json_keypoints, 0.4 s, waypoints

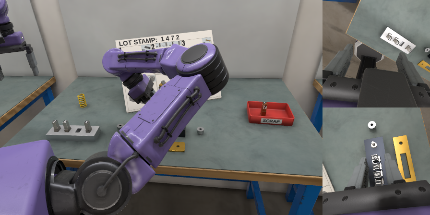R 427 -437 101, -23 -56 -79, -92 39 0, 35. L 557 -6 249, 0 0 -100, 0 -100 0, 94. Camera -242 -290 519, 84 -19 -52, -25 -97 -5
{"right": {"points": [455.2, -369.1, 196.1, 452.6, -447.4, 101.1, 401.8, -426.0, 100.9]}, "left": {"points": [556.7, -5.5, 369.0, 556.6, -62.5, 249.0, 556.7, 51.5, 248.9]}}

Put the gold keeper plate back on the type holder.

{"right": {"points": [411.6, -378.8, 213.8, 425.4, -432.0, 102.2, 364.4, -406.4, 102.0]}, "left": {"points": [556.5, -6.1, 369.0, 556.5, -63.1, 249.1, 556.6, 50.9, 249.0]}}
